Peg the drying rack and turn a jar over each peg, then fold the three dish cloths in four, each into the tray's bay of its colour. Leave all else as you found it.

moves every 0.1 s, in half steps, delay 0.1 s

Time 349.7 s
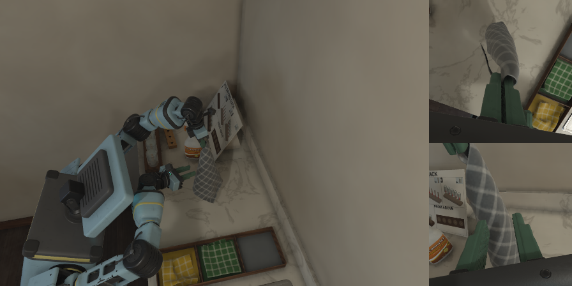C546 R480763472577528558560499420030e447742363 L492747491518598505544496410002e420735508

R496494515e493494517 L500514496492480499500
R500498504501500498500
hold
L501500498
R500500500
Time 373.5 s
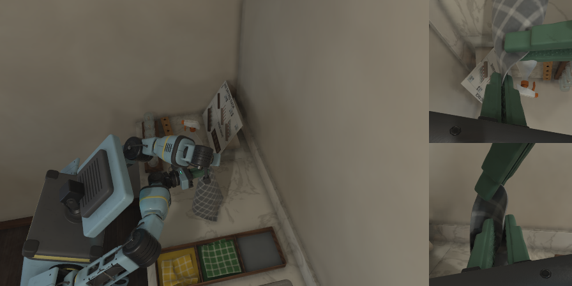C546 R497759469592506538539482410013e445742372 L498750474510579560401500516002e428733473

hold
R500500500500500500497
hold
R500500500500500500497
hold
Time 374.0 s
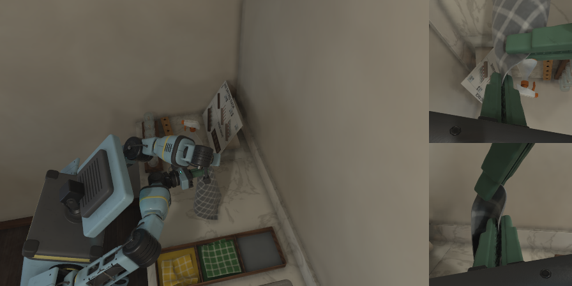C546 R497759469592506538539482410005e445742372 L498750474510579560401500516002e428733473

hold
hold
hold
R500500500500500500509
hold
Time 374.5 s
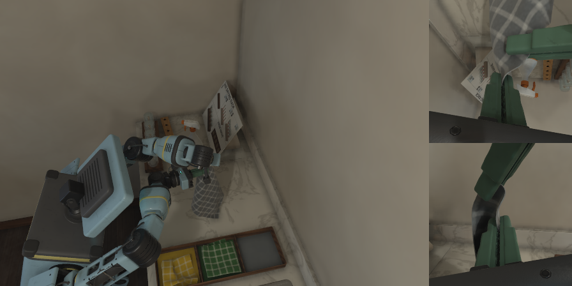C546 R497759469592506538539482409002e445742372 L498750474510579560401500516002e428733473

R500500500500500500509
hold
hold
hold
hold
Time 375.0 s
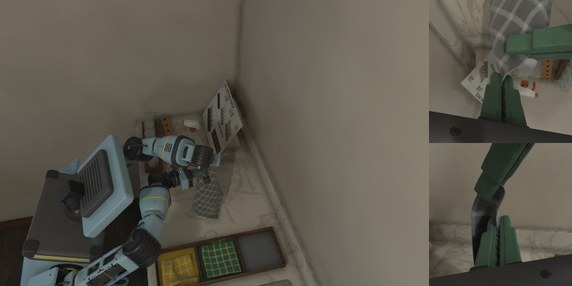C546 R497759469592506538539482409002e445742372 L498750474510579560401500516002e428733473

hold
hold
hold
hold
hold
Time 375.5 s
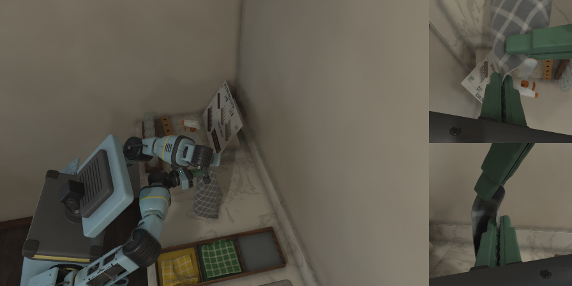C546 R497759469592506538539482409002e445742372 L498750474510579560401500516002e428733473

hold
hold
hold
hold
hold
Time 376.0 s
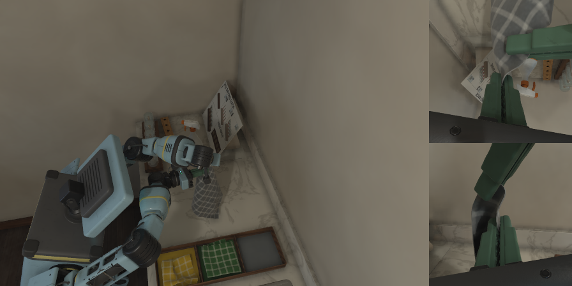C546 R497759469592506538539482409002e445742372 L498750474510579560401500516002e428733473

hold
hold
hold
hold
hold
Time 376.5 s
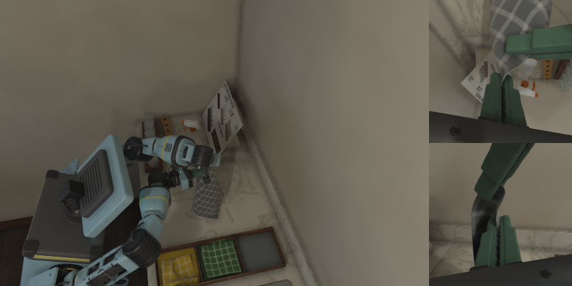C546 R497759469592506538539482409002e445742372 L498750474510579560401500516002e428733473

hold
hold
hold
hold
hold
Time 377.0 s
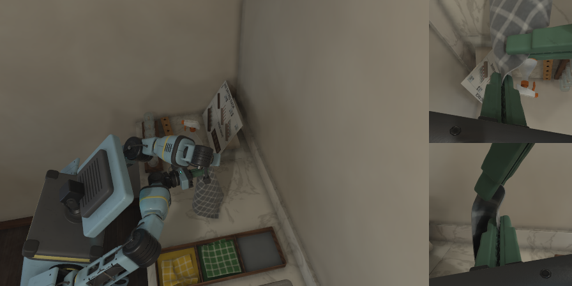C546 R497759469592506538539482409002e445742372 L498750474510579560401500516002e428733473

hold
hold
hold
hold
hold
